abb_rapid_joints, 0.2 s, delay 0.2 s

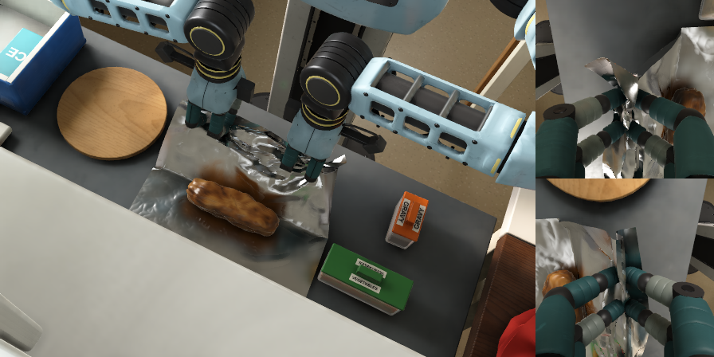R joints 64 37 -77 133 -107 102 92, 303 -78 80, 0 0 -100, -100 0 0, 0, tips 19 -9 128, 19 5 127, -19 7 128, -19 -7 128. L joints 95 36 -103 133 -94 80 98, 301 73 80, 0 0 -100, 100 1 0, 0, tips 19 9 128, 19 -6 127, -19 -7 128, -19 7 128. Torso joints 657. Base. Camera 721 120 834, -43 -10 -90, -42 90 11
T_ROB_R: MoveAbsJ [63.9,36.7,-76.7,133.1,-107.3,101.8,91.9], vmax, fine, tool0;
T_ROB_R: g_MoveTo 0.0;
T_ROB_R: Set_thumb [18.6,-9.0,128.2];
T_ROB_R: Set_index [18.6,5.2,127.2];
T_ROB_R: Set_middle [-18.6,6.9,127.6];
T_ROB_R: Set_ring [-18.6,-7.3,127.6];
T_ROB_L: MoveAbsJ [94.6,35.6,-103.2,133.0,-94.5,79.9,97.9], vmax, fine, tool0;
T_ROB_L: g_MoveTo 0.0;
T_ROB_L: Set_thumb [18.6,8.6,128.2];
T_ROB_L: Set_index [18.6,-6.5,127.1];
T_ROB_L: Set_middle [-18.6,-7.2,127.5];
T_ROB_L: Set_ring [-18.6,7.1,127.6];
Set_torso [656.6];
Set_base [0.0,0.0,0.0];

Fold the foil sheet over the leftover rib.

T_ROB_R: MoveAbsJ [71.4,36.0,-76.6,126.2,-101.0,100.5,87.2], vmax, fine, tool0;
T_ROB_R: Set_thumb [18.6,9.4,117.8];
T_ROB_R: Set_index [18.6,-20.9,108.7];
T_ROB_R: Set_middle [-18.6,-20.7,108.4];
T_ROB_R: Set_ring [-18.6,20.4,108.4];
T_ROB_L: MoveAbsJ [97.5,35.6,-100.7,126.4,-89.0,81.4,90.6], vmax, fine, tool0;
T_ROB_L: Set_thumb [18.5,-9.7,117.8];
T_ROB_L: Set_index [18.6,19.6,109.2];
T_ROB_L: Set_middle [-18.6,19.8,109.3];
T_ROB_L: Set_ring [-18.6,-20.2,109.1];
Set_torso [654.9];
Set_base [0.0,-0.1,0.0];
